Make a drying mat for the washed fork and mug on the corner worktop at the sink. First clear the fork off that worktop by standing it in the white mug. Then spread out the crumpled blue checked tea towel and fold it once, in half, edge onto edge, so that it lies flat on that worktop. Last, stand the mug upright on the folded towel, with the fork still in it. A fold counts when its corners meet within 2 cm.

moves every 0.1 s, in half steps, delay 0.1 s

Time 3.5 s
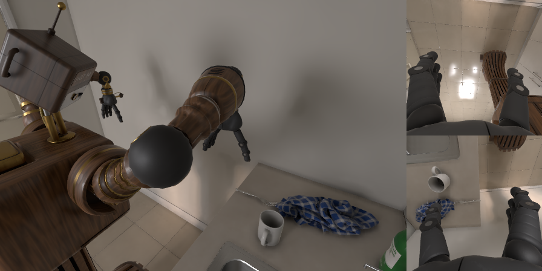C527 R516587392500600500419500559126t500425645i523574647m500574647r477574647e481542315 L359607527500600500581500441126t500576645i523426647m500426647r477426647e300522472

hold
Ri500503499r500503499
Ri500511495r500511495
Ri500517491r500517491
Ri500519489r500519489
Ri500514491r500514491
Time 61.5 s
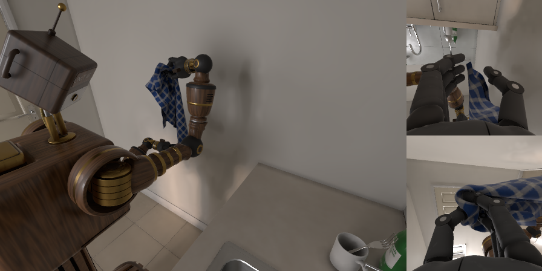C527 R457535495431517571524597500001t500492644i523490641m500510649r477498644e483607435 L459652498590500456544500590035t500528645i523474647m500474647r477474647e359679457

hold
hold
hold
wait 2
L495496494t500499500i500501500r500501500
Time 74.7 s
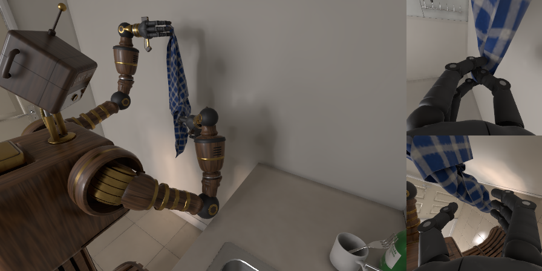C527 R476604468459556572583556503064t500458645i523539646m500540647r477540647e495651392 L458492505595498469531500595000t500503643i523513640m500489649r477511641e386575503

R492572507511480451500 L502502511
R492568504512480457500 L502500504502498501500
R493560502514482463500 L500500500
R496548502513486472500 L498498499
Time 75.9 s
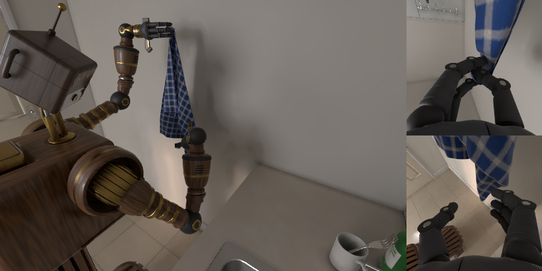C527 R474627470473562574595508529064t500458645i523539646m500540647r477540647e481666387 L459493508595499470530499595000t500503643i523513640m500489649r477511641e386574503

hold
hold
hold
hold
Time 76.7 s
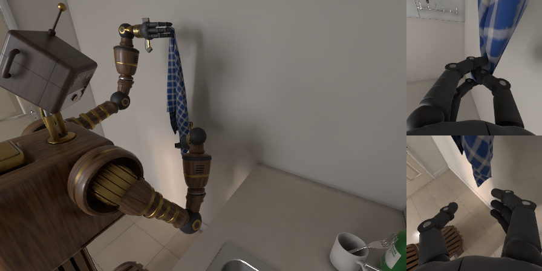C527 R474627470473562574595508529064t500458645i523539646m500540647r477540647e481666387 L459493508595499470530500595000t500503643i523513640m500489649r477511641e386574503

hold
hold
hold
hold
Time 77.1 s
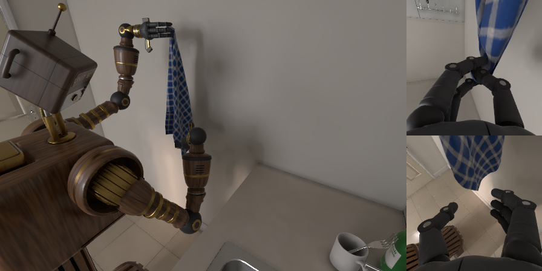C527 R474627470473562574595508529064t500458645i523539646m500540647r477540647e481666387 L459493508595499470530500595000t500503643i523513640m500489649r477511641e386574503

hold
hold
hold
hold
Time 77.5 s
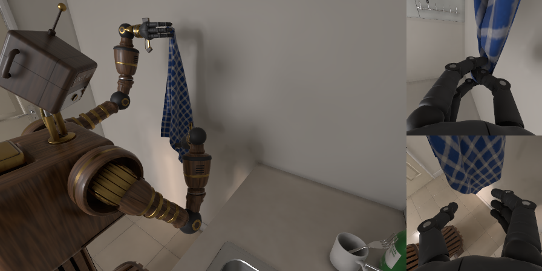C527 R474627470473562574595508529064t500458645i523539646m500540647r477540647e481666387 L459493508595499470530500595000t500503643i523513640m500489649r477511641e386574503

hold
hold
hold
hold
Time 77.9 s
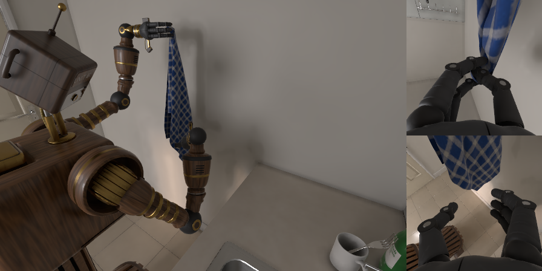C527 R474627470473562574595508529064t500458645i523539646m500540647r477540647e481666387 L459493508595499470530500595000t500503643i523513640m500489649r477511641e386574503

hold
hold
hold
hold
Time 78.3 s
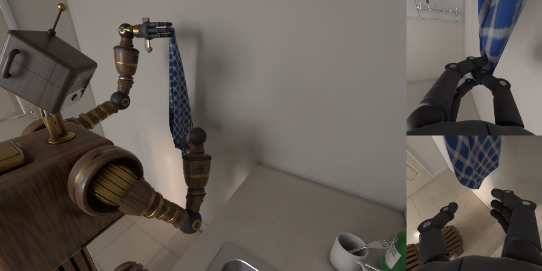C527 R474627470473562574595508529064t500458645i523539646m500540647r477540647e481666387 L459493508595499470530500595000t500503643i523513640m500489649r477511641e386574503

hold
hold
hold
hold
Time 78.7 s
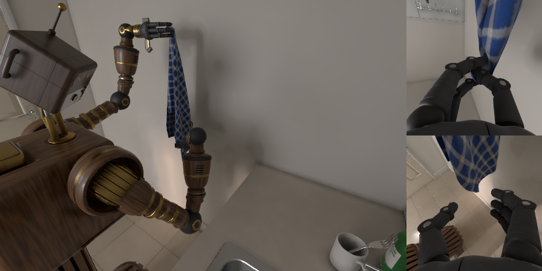C527 R474627470473562574595508529064t500458645i523539646m500540647r477540647e481666387 L459493508595499470530500595000t500503643i523513640m500489649r477511641e386574503

hold
hold
hold
hold
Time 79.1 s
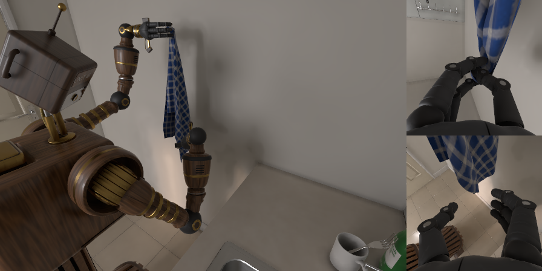C527 R474627470473562574595508529064t500458645i523539646m500540647r477540647e481666387 L459493508595499470530500595000t500503643i523513640m500489649r477511641e386574503

hold
hold
hold
hold
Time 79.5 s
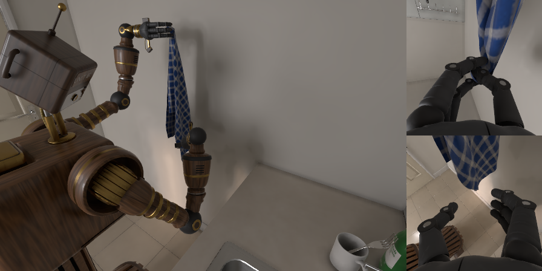C527 R474627470473562574595508529064t500458645i523539646m500540647r477540647e481666387 L459493508595499470530500595000t500503643i523513640m500489649r477511641e386574503

hold
hold
hold
hold
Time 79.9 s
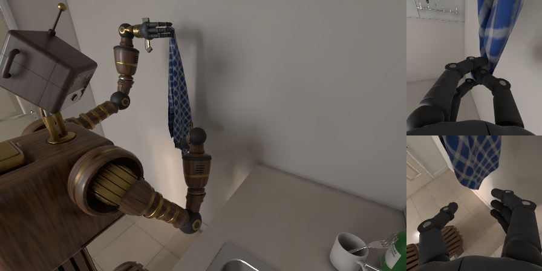C527 R474627470473562574595508529064t500458645i523539646m500540647r477540647e481666387 L459493508595499470530500595000t500503643i523513640m500489649r477511641e386574503

hold
hold
hold
hold
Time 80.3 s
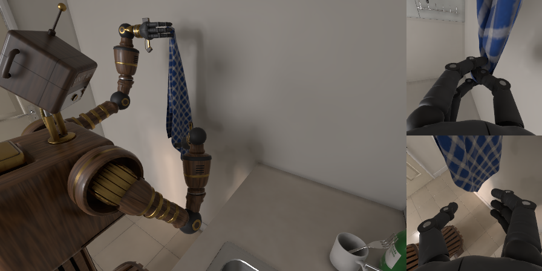C527 R474627470473562574595508529064t500458645i523539646m500540647r477540647e481666387 L459493508595499470530500595000t500503643i523513640m500489649r477511641e386574503

hold
hold
hold
hold
